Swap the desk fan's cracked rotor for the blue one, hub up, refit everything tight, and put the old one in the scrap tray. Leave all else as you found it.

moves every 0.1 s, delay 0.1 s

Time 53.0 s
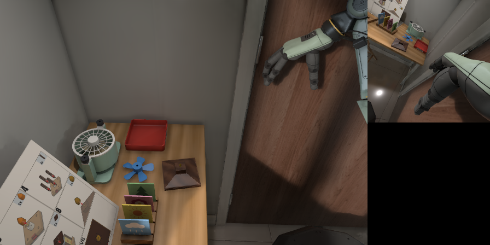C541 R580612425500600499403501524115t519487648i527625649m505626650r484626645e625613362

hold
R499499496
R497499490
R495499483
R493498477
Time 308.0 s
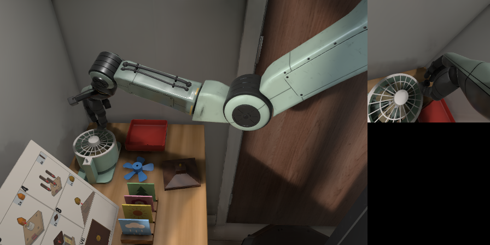C541 R430640414499600499447501585026t519534648i531578650m508579650r486549579e532587367

R501500500501526499500
R500500500500522499500
R500499501500516500500
R501499500500508500500
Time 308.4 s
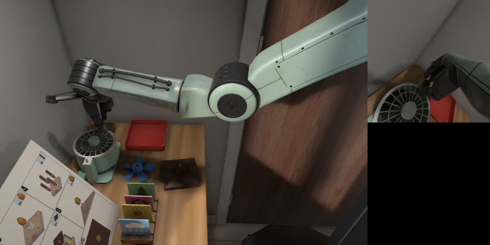C541 R429640414499600500485500599026t519534648i531578650m508579650r486549579e522578365

hold
hold
hold
R499500499t500501500i499499500m500497499
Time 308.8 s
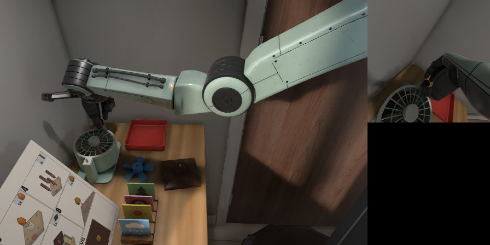C541 R430640414499600500492500600026t519534648i531578650m508579650r486549579e520576365

R498501498t500504500i499496500m500494499
Ri500496500m500495500
Rt500504500i500496500m500496500
R500499500t500503500i500496500m500496500
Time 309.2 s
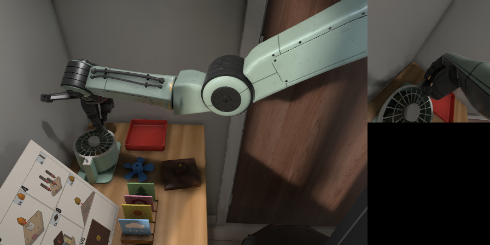C541 R429640413499600500492500600019t520537648i530575650m508574649r486549579e520576365

Rt500503500i500496500m500495500
Rt500498500i500498500m501500500
Rt500503499m500499499
Rt500504499r500500497
R500500499500496500500t500505499
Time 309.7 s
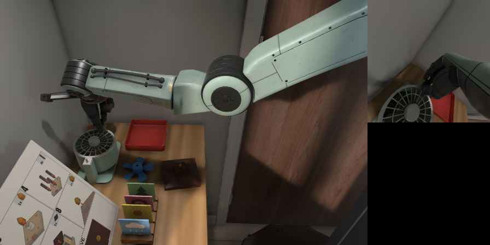C541 R429640413499600500492500600016t520537649i531572650m508572650r486549579e520576365

R500500500500491500500r500500496
R501500500500487500500m500498499r500501497
R501500500500484500500i500498499
R500500501499482500500r500501498
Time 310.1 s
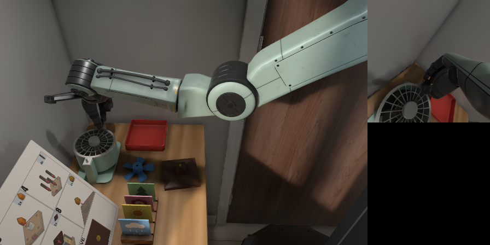C541 R429640413499600500480500598014t520539648i531573650m508572650r486549575e524580365

R500500501499480500500
R500500500500479500500
R500500500500477500500
R501500501500476500500t500504499
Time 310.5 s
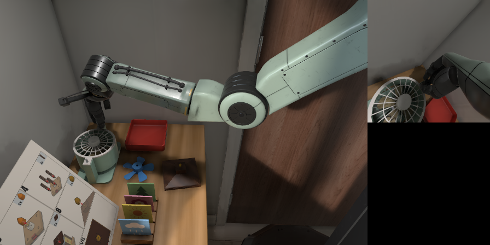C541 R430640413500600499451501587014t520539648i531572650m508572649r486550573e530586366

R501500501500476500500t500505499r500500499
R500500501500475500500
R500500501500474500500r500500499
R500500501499475500500r500500499
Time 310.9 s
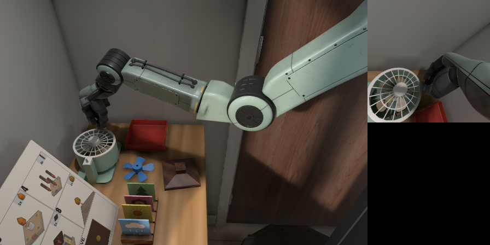C541 R430640414501600500422501563014t520539648i531572650m508572649r486550572e536590369

R500500501499475500500
R500500501500476500500
R500500501500477500500
R500500500499478500500
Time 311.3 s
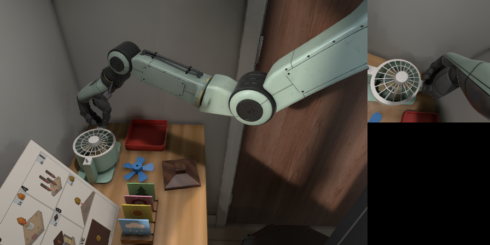C541 R430640414502600501404501529014t520539648i531572650m508572649r486550571e537590374

R500500500499479500500
R500500500499481500500
R500500501500484500500
R500500500500487500500
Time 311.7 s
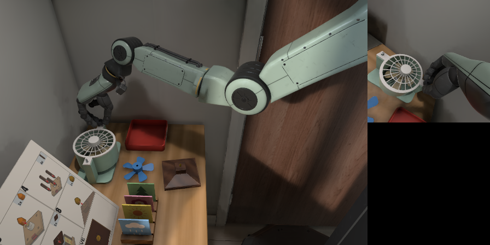C541 R430640414501600501400501497014t520539648i531572650m508572649r486550571e535586380

R500500500500489500500
R500500501499494499500
R500500501499498499500
hold
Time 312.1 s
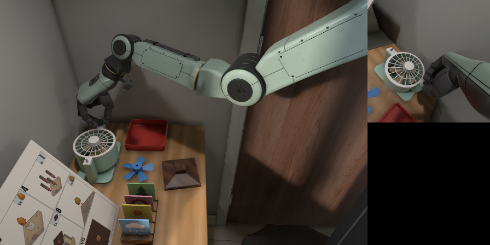C541 R431640415501600501402502481014t520539648i531572650m508572649r486550571e533583383

R500500500
Rt500503500
Rt500501500i500499500m500499500
Rt500499500i500501500m500501500
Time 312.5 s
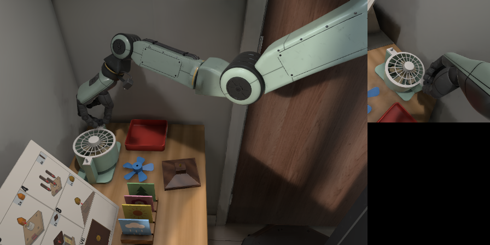C541 R430640415502600501402502481014t520539649i531572650m508572649r486550571e533582383

hold
Ri500501500m500501500
Rt500499500i500502500m500502500
Rt500497500i500504500m500503500
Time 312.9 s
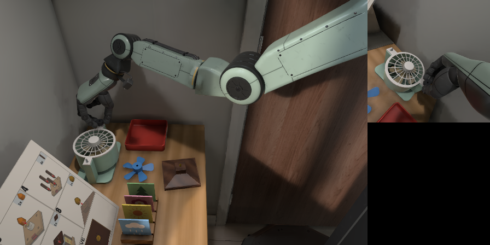C541 R430640415502600501402502481016t520538649i531573650m508573649r486550571e533582383

Ri500503500m500503500
Rr500499502
Rm500502500r500499505
Ri499501500r500499506
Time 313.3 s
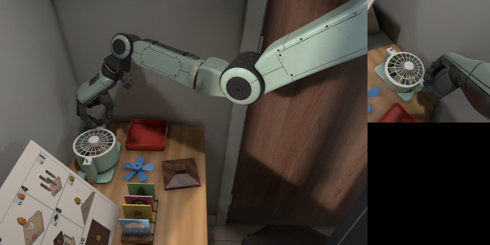C541 R430640415502600501402502481022t520535649i531577650m508576650r486550572e533582383

Rr500500505
Rt499500500r500500503
Rr500500502
hold
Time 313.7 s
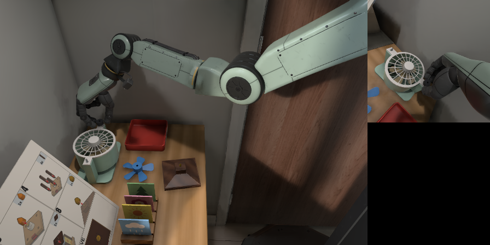C541 R430640415502600501402502481024t520535649i531578650m508578650r486549579e533582383

hold
R500500500500502500500
R501501500500505501500
R501501500499506501500
R501501500498505501500
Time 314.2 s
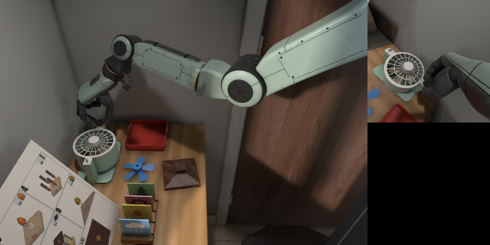C541 R431641415501600501401501485024t519535649i530578650m508578650r486549579e534584382

hold
hold
hold
Rt500504500i500497500m500497500
Rt500505500i500495500m500496500
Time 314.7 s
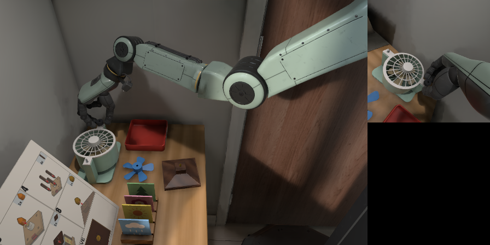C541 R431641415500600499401500489023t519535649i530578650m508577650r486549579e535585382

Rt500505500m500496500
Rt500505500i500495500m500496500
Rt501500500i500500499m500496500
Rt500499500i500501500m500495500
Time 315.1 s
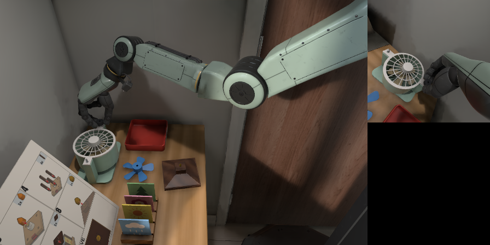C541 R431641415500600499401500489015t519539649i531574650m508573650r486549579e535585382

Rt500505498i500497499m500499499
Rt500507498r500500497
hold
Rt500505499r500500496
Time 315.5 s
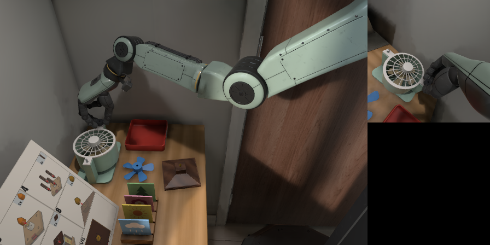C541 R431641415500600499401500489014t519540649i531573650m508573650r486549578e535585382

Rr500501497
hold
hold
hold
R500499500
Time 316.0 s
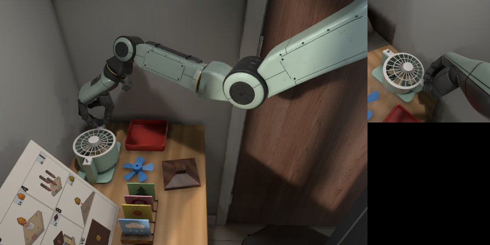C541 R431641415500600499401500489014t519540649i531573650m508573650r486550574e535585382

R500498500
R500497500
R500497500
hold
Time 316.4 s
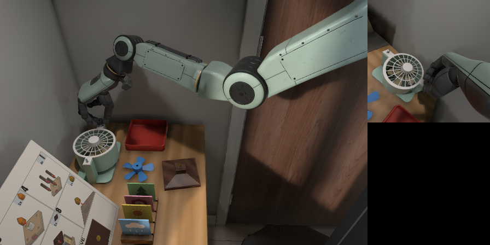C541 R431640415500600499401500489014t519540649i531573650m508573650r486550574e535585382

hold
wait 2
R500498499
R500496499
R500496500
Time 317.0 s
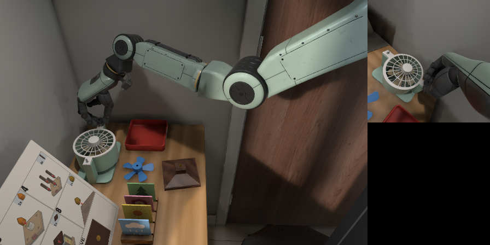C541 R431639414500600499401500489014t519540649i531573650m508573650r486550574e535585382

R500497500t502504499m500498499r500500499
R500496500
R500497499
hold
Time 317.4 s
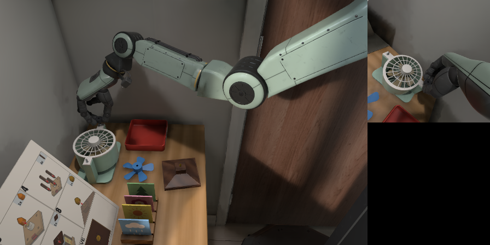C541 R431637414500600499401500489014t520540649i531574650m508573649r486550573e535585382

hold
hold
R505500502500501500500
R510499503
R514500503500502500500
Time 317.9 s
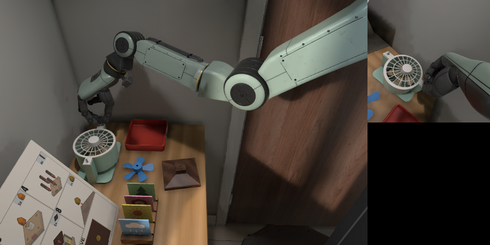C541 R432638415500600499401500489014t520540649i531574650m508573649r486550573e535585381

R516499504500502500500
R518499505499502499500
R520499505499503499500t500505499i499496499
R523500506500504500500r500500499
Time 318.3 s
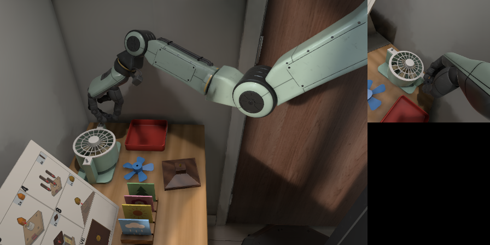C541 R440637417500600499400500493014t520540649i531574650m508573649r486550573e541590381

R525502506500503500500
R525505506500503499500t500505499
R524509506500504499500
R523513506500504500500
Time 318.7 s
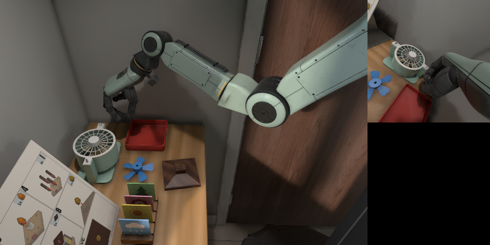C541 R451638419500600499400500498014t519540649i531573650m508573649r486550572e549596379

R522515506500503500500
R521515505500503499500
R520515504500503499500
R519514503500503499500
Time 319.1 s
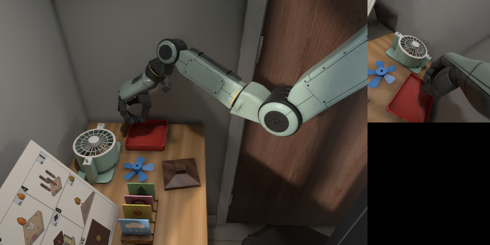C541 R460645422500600499400500504014t519540649i531573650m508573649r486550572e557601376

R517513503500503500500
R515511503500503500500
R514511503
R511509502500502500500
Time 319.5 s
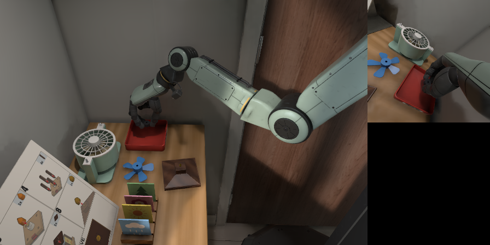C541 R468650423500600499400500508014t519540649i531573650m508573649r486550572e564605374

R507507501
R504503500
hold
R500500500
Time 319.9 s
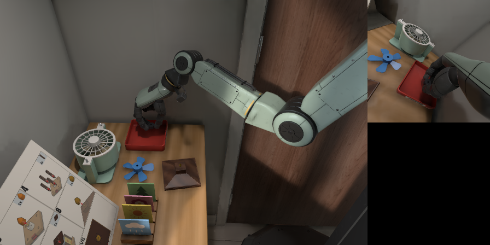C541 R470653423500600498400500509014t519540649i531573650m508573649r486550572e566606373

hold
R500500500
R504500500
R507500499
R510501498
R513502499
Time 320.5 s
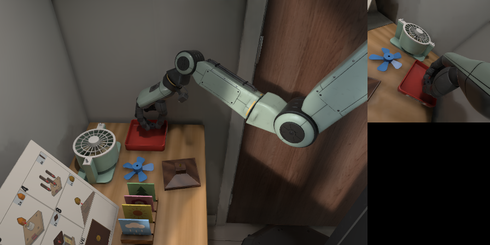C541 R472653423500600498400500509014t519540649i531573650m508573649r486550572e568607372

R515501500
R516501500
R517501500
R519502499
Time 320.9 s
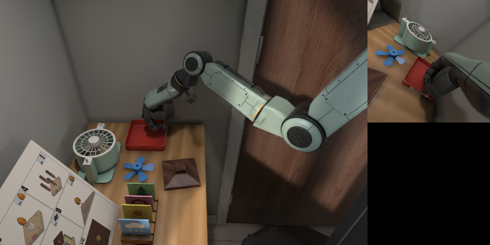C541 R478653423500600499400500509014t519540649i531573650m508573649r486550572e572609370

R520502499
R520502499
R520501499
R521502498
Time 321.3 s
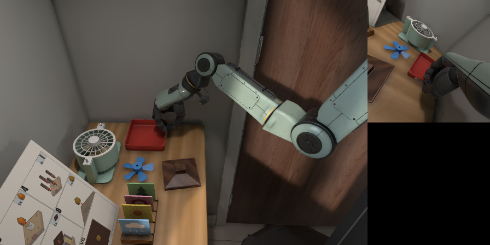C541 R487654423500600499400500510014t519540649i531573650m508573649r486550572e578611366

R521503498
R519506497
R514509499
R509511500500500499500
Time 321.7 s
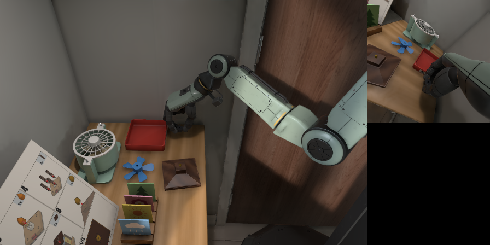C541 R496656422500600499400500510014t519540649i531573650m508573649r486550572e584612362

R504512500
R502513500
R501511500
R501508500
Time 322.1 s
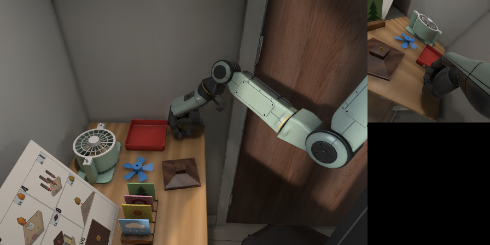C541 R499662422501600498400501509014t519540649i531573650m508573649r486550572e585613361

hold
hold
hold
hold
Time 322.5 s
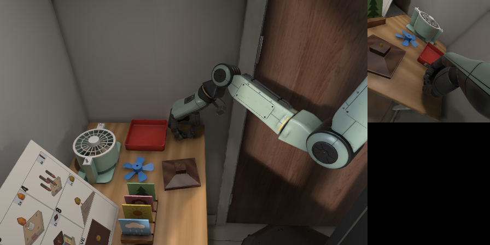C541 R499663422501600498400501510014t519540649i531573650m508573649r486550572e586613361

R500501499
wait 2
R500500500
R500501500
hold
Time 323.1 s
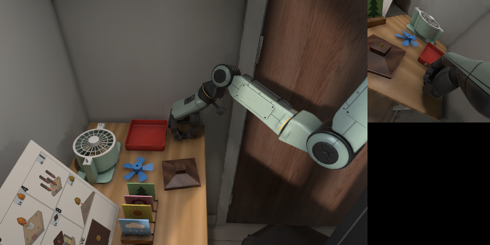C541 R499664422501600499400501510014t519540649i531573650m508573649r486550572e586613361

R500501500
R500501500
R500501500
R500501500
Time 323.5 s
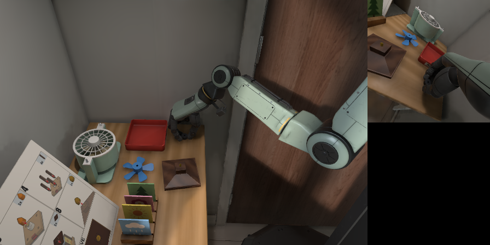C541 R499664422501600499400501510014t519540649i531573650m508573649r486550572e586613361

R501501500
R500500500
hold
R500500500
hold
Rt501505499m500499500
hold
Rt501503499i499498499
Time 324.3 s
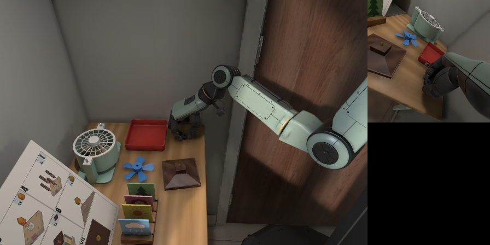C541 R499664422501600499400501510014t519540649i531573650m508573650r486550572e586613361

Rt500501500i500499500m500499500
Rt500499500i500501500m500500499
Rm500501500
Rt500499500i500501500
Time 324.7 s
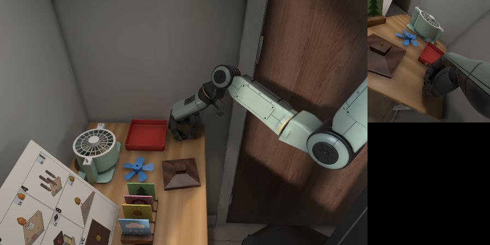C541 R499664422501600499400501510016t519539649i531574650m508573649r486550572e586613361

Rt500499500i500501500m500502500
Rt500495500i500504500m500505500
Rt500492500i500506500m500507500r500499503
Rt500492499i500504500m500505500r500499505
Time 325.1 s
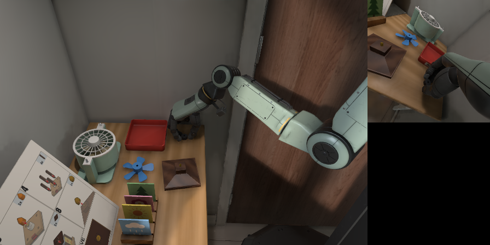C541 R499664422501600499400501510022t519536649i531577650m508577649r486550572e586613361

Rm500501500r500499505
Rt501500500r500500504
hold
hold
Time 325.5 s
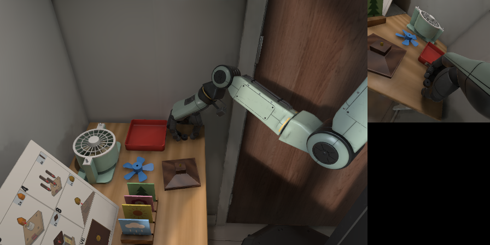C541 R499664422501600499400501510029t520531649i531580650m508579650r486549579e586613361

Rt500501500r500500501
hold
R500498500t500498500i499502500m500503500
R500492499t500494500i499506500m500507500
R500485499i500506500
R500478500
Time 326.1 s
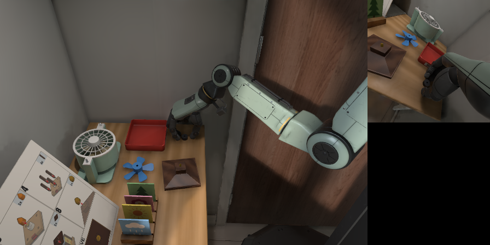C541 R499663422501600499400501510034t520530649i530582650m508582650r486549580e586613361

R497474500500499500500
R492472497
R485472494499499500500
R479474492500498500500
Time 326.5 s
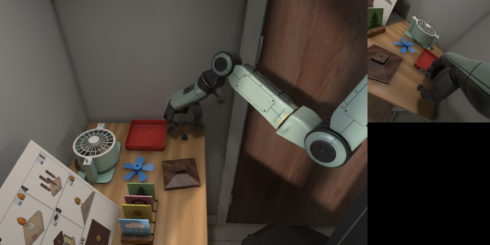C541 R498652421500600499400500509041t520526649i531586650m508586650r486549580e584612362

R475478490500498500500
R473479489
R475480490499499500500
R477481492500499500500
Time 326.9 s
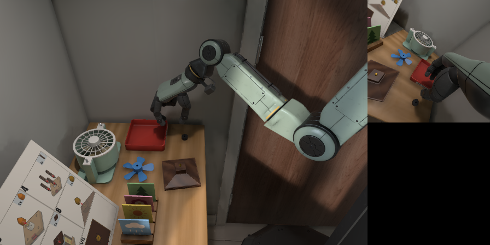C541 R487641417501600499400501507041t520526649i531586650m508586650r486549580e577611366

R480484493500499500500
R484488494
R489492496
R495496497
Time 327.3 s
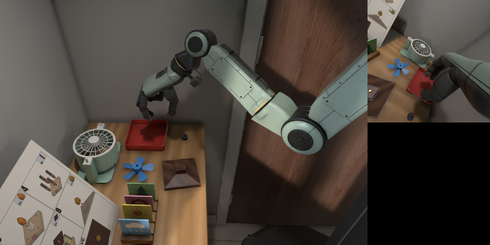C541 R478634414501600499400501505041t520526649i531586650m508586650r486549580e570608368

hold
hold
hold
R496500498500499500500
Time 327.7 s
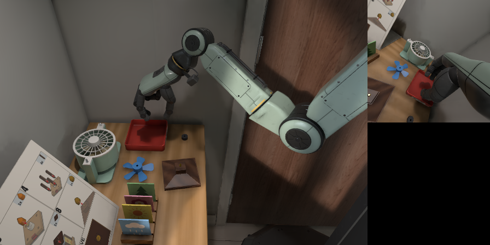C541 R477633413501600499400501505041t520526649i531586650m508586650r486549580e570608369

R491499495
R487498494
R485497493
R482497492
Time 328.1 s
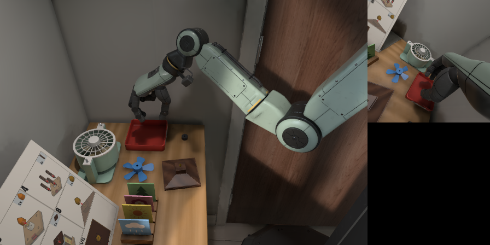C541 R472632411501600498400501504041t520526649i531586650m508586650r486549580e567607369

R479497491
R476497491500499501500
R475498491
R473498491
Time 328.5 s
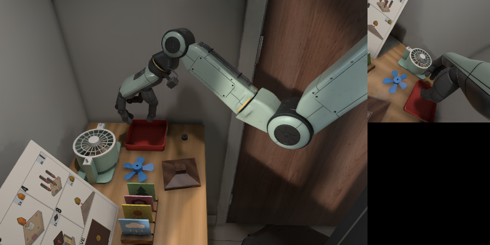C541 R463631407501600498400501503041t520526649i531586650m508586650r486549580e562605370

R472499489
R471498489
R471497489500499501500
R471496489
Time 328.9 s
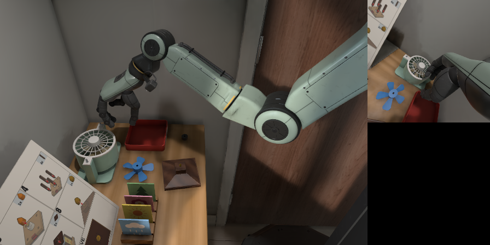C541 R450631402501600498400501503041t520526649i531586650m508586650r486549580e553601370

R472496489
R474498489
R476502491500499501500
R479507493
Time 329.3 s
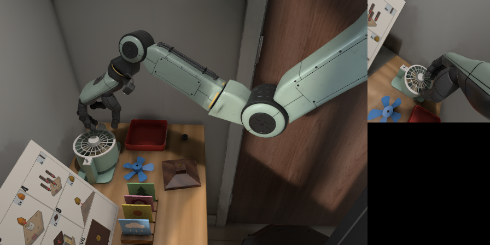C541 R438630397501600498400501502041t520526649i531586650m508586650r486549580e544596370

R482511495
R487514496
R493515497
R498514498
